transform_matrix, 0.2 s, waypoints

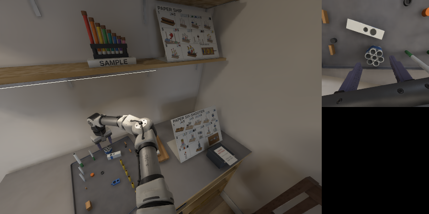R 759 383 82, 0 0 -100, -79 61 0, 62. Base. Head 0 31. Camera 260 0 698, 85 0 -52, 0 -100 0
matrix: -0.607 -0.795 0.002 0.759 -0.795 0.607 -0.004 0.383 0.001 -0.004 -1.000 0.082; gripper: 0.062
base: 0.000 0.000 0.000
head: -0.002 0.548

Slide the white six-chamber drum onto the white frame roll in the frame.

matrix: -0.600 -0.800 0.002 0.760 -0.800 0.600 -0.004 0.382 0.001 -0.004 -1.000 0.074; gripper: 0.054
head: 0.001 0.546
